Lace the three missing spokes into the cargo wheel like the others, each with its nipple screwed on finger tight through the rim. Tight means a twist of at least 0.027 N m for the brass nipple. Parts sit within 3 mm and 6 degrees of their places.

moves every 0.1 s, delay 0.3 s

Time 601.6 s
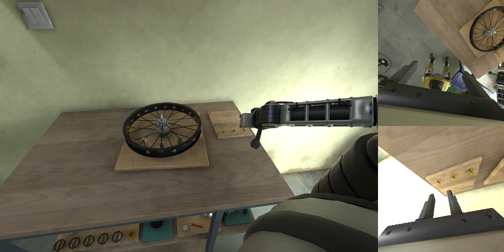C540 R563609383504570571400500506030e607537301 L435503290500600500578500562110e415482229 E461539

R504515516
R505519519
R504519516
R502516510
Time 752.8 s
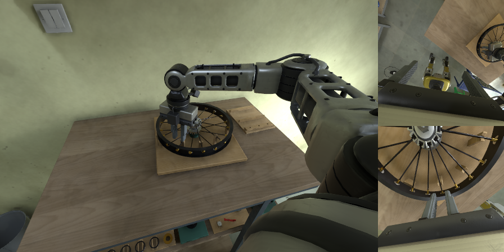C540 R493602356498600496590500457021e563540336 L435504290500600500578500562110e415482230 E461539

R502512500489504476496
R502508499488504473500e442505502
R501505499488504474500e441507497
R500502499490503479500e451508493
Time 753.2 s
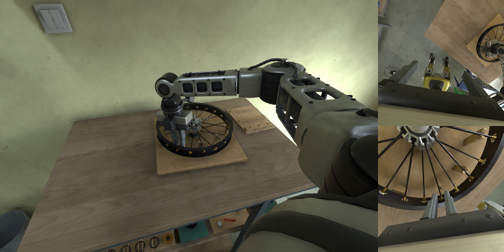C540 R494609355517598486587479455013e554542337 L435504290500600500578500562110e415482230 E461539

R501502499494502487487
R500502501502500502500
R499503501509497518500
R499504501514495529500
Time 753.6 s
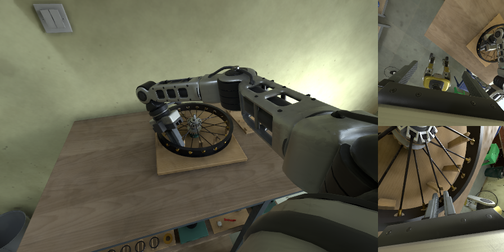C540 R494611355547583469571444458005e530546337 L435504290500600500578500562110e415482230 E461539

R499504501516495534500
R498504501516495537500
R498504501518494539500
R498503501519493542500
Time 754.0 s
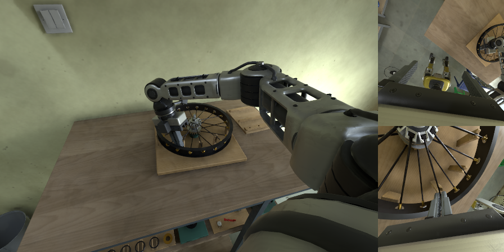C540 R494612355523596484585472455004e543544338 L435504290500600500578500562110e415482230 E461539

R498502501517493538500
R498501501514495530514
R499502500506498513508
R500502500496501492500e488498508
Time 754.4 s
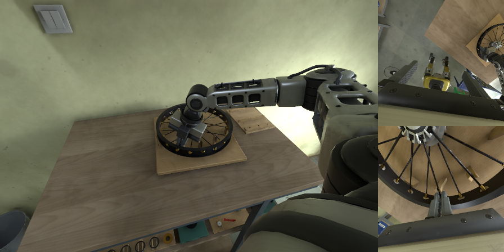C540 R493611356465593511586537465004e575543331 L435504290500600500578500562110e414482230 E461539

R499500500488504474500
R501500500483506463500
R502500499481506459500
R502499499482506460500
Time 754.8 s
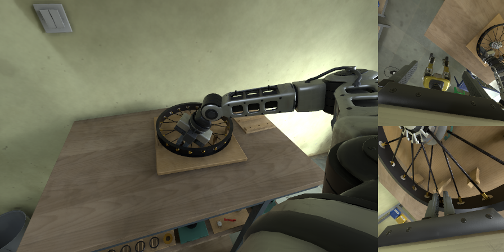C540 R493612356458590513584544467012e584542326 L435504290500600500578500562110e415482230 E461539

R503499498483506462500
R503498498484506465500
R501497499486505470500
R500498500492503481488
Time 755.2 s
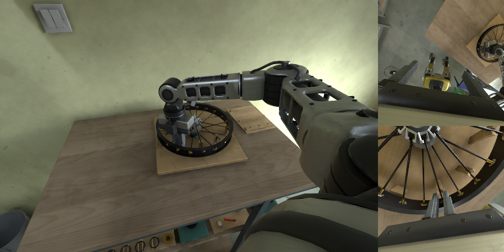C540 R494612355515598487588481456012e556543337 L435504290500600500578500562110e415482230 E461539

R500500500502500501500e503495501
R501502501510497520500
R499503502514495531500
R498503502516494535500
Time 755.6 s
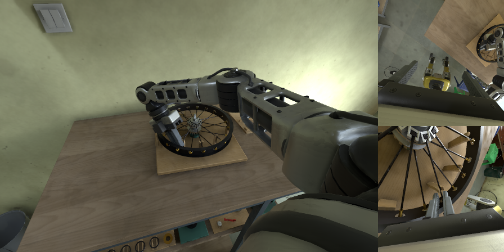C540 R495611355546583470572445457005e530547337 L435504290500600500578500562110e415482230 E461539

R498502502517494538500
R498502502519494541500
R497501502519493541500
R497500501517494535500
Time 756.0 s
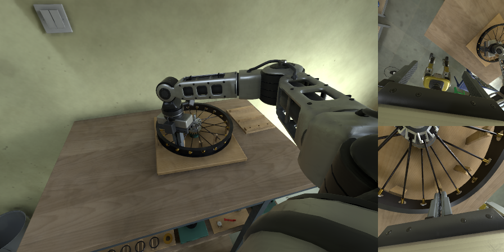C540 R493612356505600493590493456004e554543338 L435504290500600500578500562110e415482230 E461539

R498500501512496525515
R499501500502499505508
R501501499493502484500e480499513
R500501500486505469500e455500526
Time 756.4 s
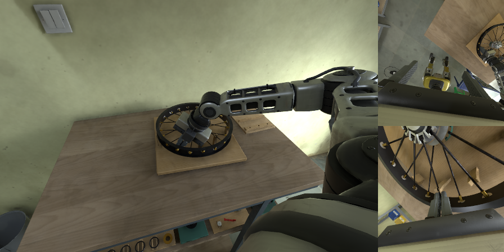C540 R492611356451586516580551470007e583543326 L435504290500600500578500562110e415482230 E461539

R502501500482507460500e434501531
R502500499481507459500e425501526
R502498499482506461500e423501517
R502498498483506463500
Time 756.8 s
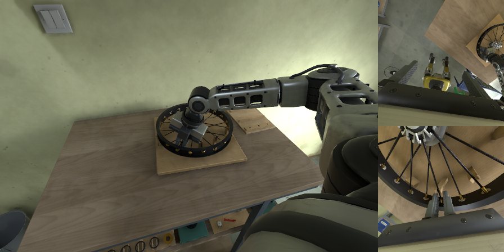C540 R493612356477597506589524461012e576543330 L435504290500600500578500562110e415482230 E461539

R502499498485505467500
R501499499487504472488
R501499499495502489500
R500500500505499510500
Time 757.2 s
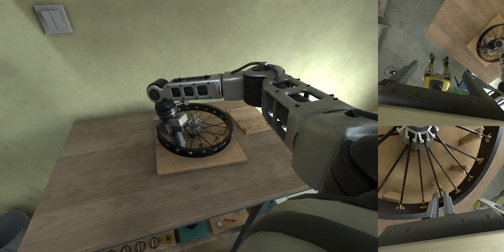C540 R494612355532592478581462455012e544544338 L435505290500600500578500562110e415482230 E461539

R498502501512496526500
R498502501516495533500
R497502501517494536500e573493494
R497502502517494538500
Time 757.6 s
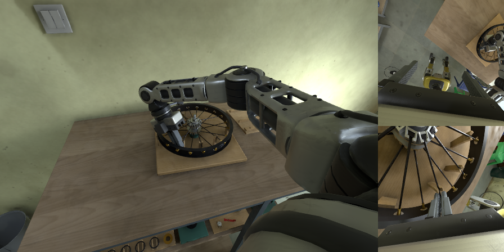C540 R494612355540587473576451456005e534546337 L435505290500600500578500562110e415482230 E461539

R497501502518493541500
R497500502518493539500
R498500501515495532500
R499499500508497518515
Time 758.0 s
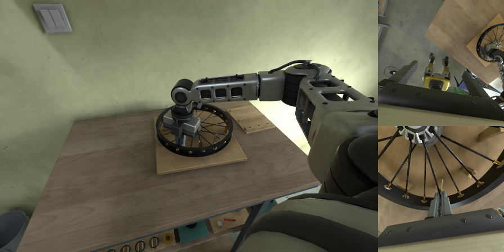C540 R493612356483599503590516460004e565542335 L435504290500600500578500562110e415482230 E461539

R500500500498500496508
R501502500489504477500
R501502500484506464500e445501529
R502501500481507458500e428499530
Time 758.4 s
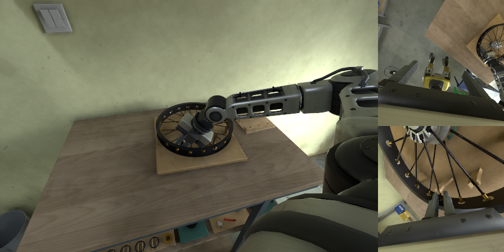C540 R492611356448584517579555472013e586542324 L435504290500600500578500562110e415482230 E461539

R503499499481507459500e423499523
R503499498482506462500e424502514
R503499499484506464500
R502498499486505468500
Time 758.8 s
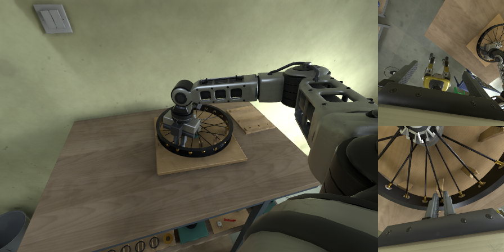C540 R493612355498600495590500457012e566543334 L435504290500600500578500562110e415482229 E461539

R500497499489504474500
R500498499494502485500
hold
hold
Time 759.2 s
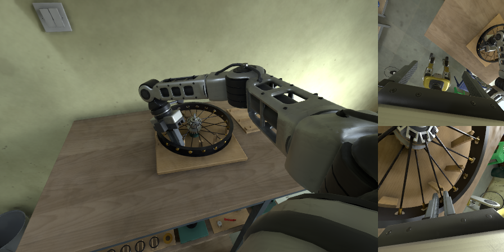C540 R494611355544585471573448457012e534544338 L435503290500600500578500562110e415482230 E461539

hold
R500502501505498511488
R499502501510496522500
R498502502514495531500
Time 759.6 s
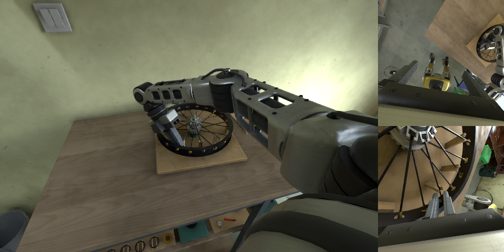C540 R494611355550580468568440458012e525546336 L435503290500600500578500562110e415482230 E461539

R498502501516495534500
R498502501517495536500e575494490
R497502502517494539500e575496481
R497501502518493542500e573498472
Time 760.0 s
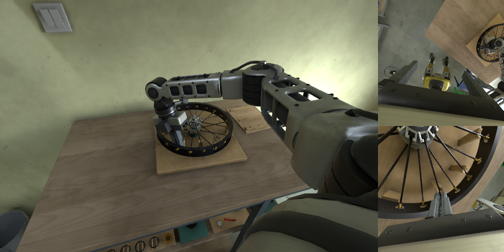C540 R494611355521596485586474456004e544544338 L435504290500600500578500562110e415482230 E461539

R498500501517493537500
R499500501514495529514
R499500500505498511508
R501501500495502490500
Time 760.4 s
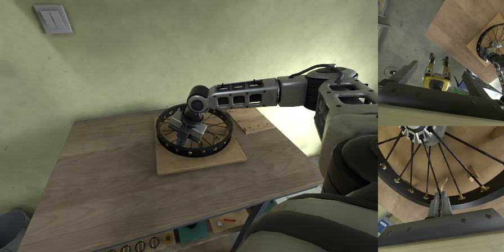C540 R493612356464593511586538465004e576543330 L435505290500600500578500562110e414483230 E461539

R500502501487504473500
R501502500483506463500
R502500499482507460500e429500528
R503499499482507461500e425498521
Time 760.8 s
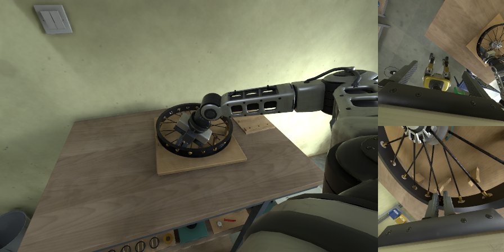C540 R493612356459590513584543467012e583543326 L435505290500600500578500562110e414483230 E461539

R503498499483506462500
R502499499484505465500
R501499499486505469500
R501499498491503481488
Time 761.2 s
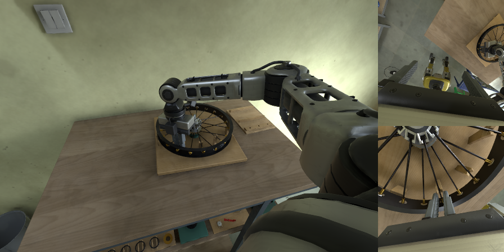C540 R494612355514598487587481455012e556543337 L435505290500600500578500562110e415482230 E461539

R500500499501499502500
R499502502510497520500
R499503502515495530500
R498503502517494535500e574492497
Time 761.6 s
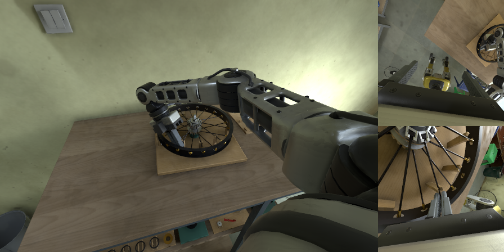C540 R494612355546583469572445457005e530547337 L435505290500600500578500562110e415482229 E461539

R498503502517494538500e576495488
R499502502518494540500e576499478
R499501502519493540500e570499471
R498500501516494535500e554498471
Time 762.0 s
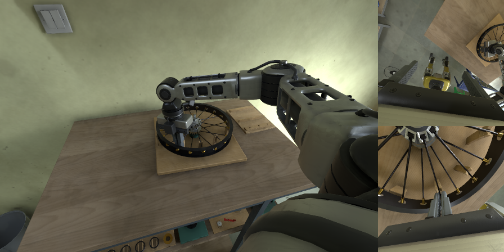C540 R493612355511599490588486456004e554543338 L435504291500600500578500562110e415482230 E461539

R499500500512496525514
R500501500502499504508
R501502500492502484500
R500502500486505470500
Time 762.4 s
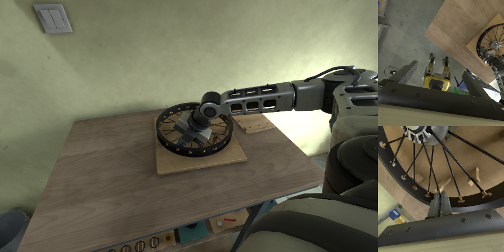C540 R493612356451586516581551470004e583543326 L435504290500600500578500562110e415483230 E461539

R501501500483506462500e437501530
R502500499482506460500e426498527
R502499499482506461500
R502499498483506463500
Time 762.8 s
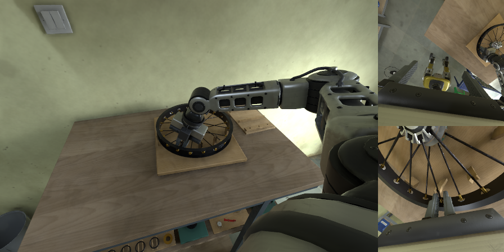C540 R493613355476597506589524462012e577544329 L435505290500600500578500562110e414482229 E461539

R501499498485506466500
R501498499487505470488
R500499499494502487500
R500500500504498509500
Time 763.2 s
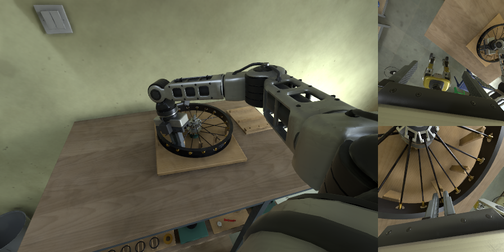C540 R494613355530593479582463455012e545544338 L435505290500600500578500562110e414482229 E461539

R499502502512496525500
R498502502516495532500
R498502502517494536500e574492495
R498502502518494539500
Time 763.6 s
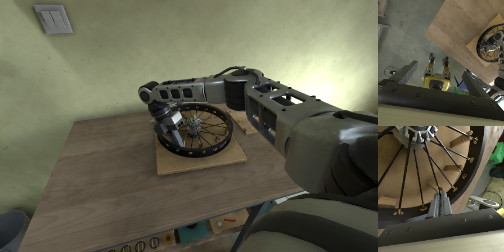C540 R494612355537590475578456456004e534546337 L435505290500600500578500562110e414483230 E461539

R497502502518494541500
R497501502518493539500
R498500501516494533500
R499500501509496520514
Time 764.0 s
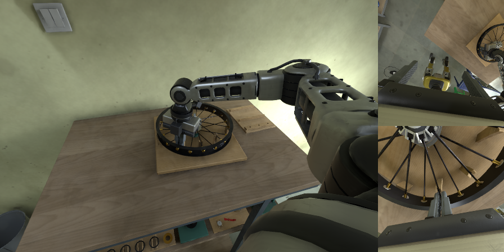C540 R493611356485599502590515459004e565542335 L435503290500600500578500562110e415482230 E461539

R500501500499500498508
R501502500490504478500
R501501500484506465500e448500528
R502501499481506459500e430499530
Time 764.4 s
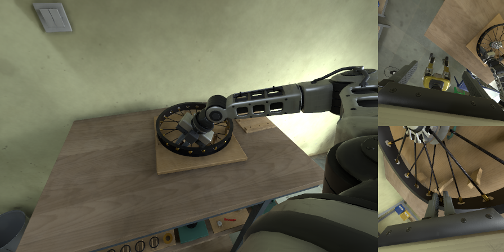C540 R493611356448584517579554471019e586542324 L435503290500600500578500562110e415482230 E461539

R502500499481506459500e424500524
R502499498483506462500e423503515
R502498498484506464500e425504505
R501498498486505468500
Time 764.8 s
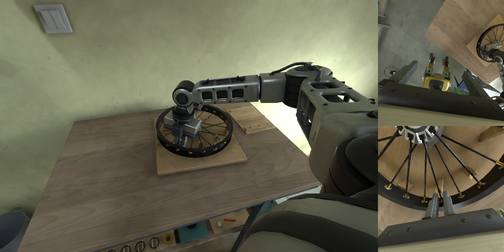C540 R493613356489599499591509459012e566543334 L435504290500600500578500562110e415482230 E461539

R500499499489504475488
R500500500498501495500
R500501501508497516500
R499503502514495529500
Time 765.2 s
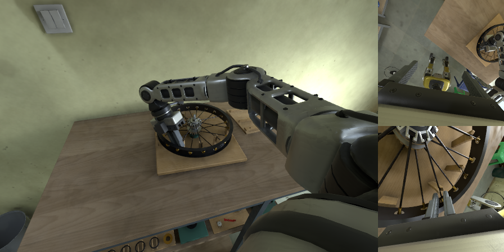C540 R494612355539588474577453456012e535545338 L435504290500600500578500562110e415482230 E461539

R499503502516495534500
R498503502517494537500
R498503502519493540500
R497502502519493542500
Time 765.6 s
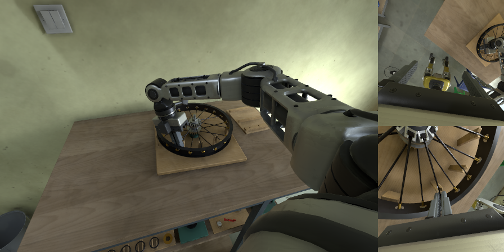C540 R494612355522596484585473455004e543544338 L435504290500600500578500562110e414482230 E461539

R497501502517494538500
R498500501514495530500
R499500500509497518500
R499501500504499507500
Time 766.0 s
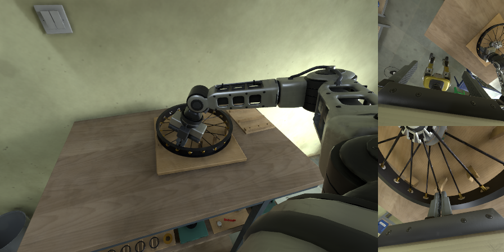C540 R493612356471595508588530463004e576544330 L435504290500600500578500562110e414482230 E461539

hold
hold
R500501500495501490514
R501502500490503478508e471501519
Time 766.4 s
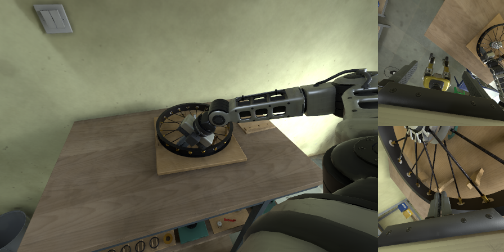C540 R492611355444581519576559474004e587543323 L435504290500600500578500562110e415482230 E461539

R501503500485506468500e453501527
R501501500482507461500e435501530
R501499499481507459500e425501526
R502498498482506461500e424501517
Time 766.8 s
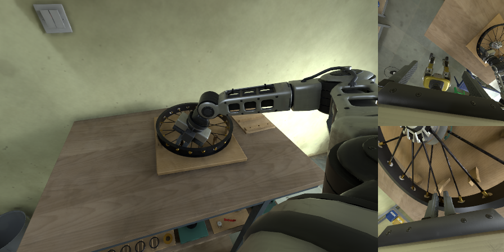C540 R493612355458590513584544468013e582543327 L435504290500600500578500562110e415482230 E461539

R502498498483506463500
R501498499485505467500
R501498499488504472488
R501499499496501489500
